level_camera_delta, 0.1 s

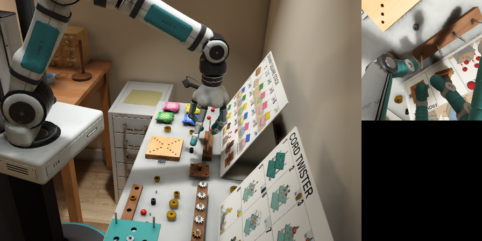R 100 546 924, 0 100 0, 99 0 -13, 25, tips 0 -21 147, 112 -37 130, 12 16 146, -12 17 146, -112 -37 130. Base. Camera 658, 1 49 87, 100 -3 0

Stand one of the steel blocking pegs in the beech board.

R499506500500500500492t500505500i501500499m498497500r502497500l499499499 B500500500
